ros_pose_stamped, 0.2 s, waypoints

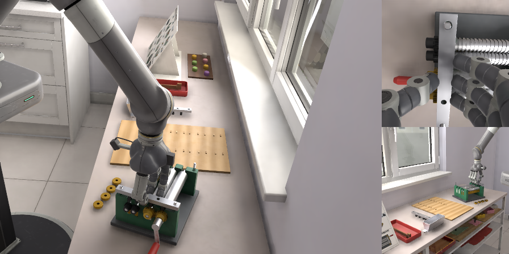R 581 72 139, -1 0 -100, -15 99 0, 15, tips 0 -20 175, 30 18 177, 0 17 178, -30 18 177. Base. Camera 961 -597 858, -32 78 -54, 89 44 10
pose: {position: {x: 0.5809, y: 0.0716, z: 0.1392}, orientation: {x: 0.078, y: -0.997, z: 0.001, w: 0.003}}
gripper: {position: 0.0145}
thumb: {thumb_x: 0.0000, thumb_y: -0.0205, thumb_z: 0.1752}
index: {index_x: 0.0303, index_y: 0.0176, index_z: 0.1773}
middle: {middle_x: 0.0000, middle_y: 0.0174, middle_z: 0.1777}
ring: {ring_x: -0.0303, ring_y: 0.0177, ring_z: 0.1773}
base: {forward: 0.0000, left: 0.0000, turn_left: 0.000}

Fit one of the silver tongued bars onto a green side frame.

pose: {position: {x: 0.5811, y: 0.0712, z: 0.1381}, orientation: {x: 0.081, y: -0.997, z: 0.001, w: 0.003}}
gripper: {position: 0.0001}
thumb: {thumb_x: 0.0000, thumb_y: -0.0065, thumb_z: 0.1698}
index: {index_x: 0.0303, index_y: 0.0105, index_z: 0.1749}
middle: {middle_x: 0.0000, middle_y: 0.0083, middle_z: 0.1746}
ring: {ring_x: -0.0303, ring_y: 0.0104, ring_z: 0.1748}
